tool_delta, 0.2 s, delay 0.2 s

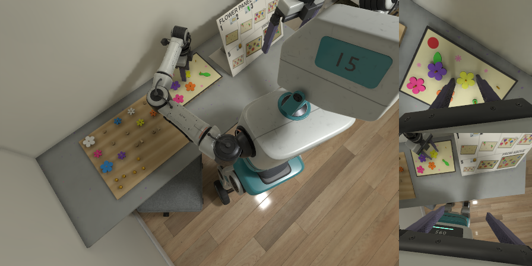R 277 557 546, 0 100 0, 90 0 43, 128. L -92 904 679, 0 100 0, 18 0 98, 64. Base. Camera 930, -2 94 35, 100 2 0

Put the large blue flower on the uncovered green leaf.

L500500490500500500505
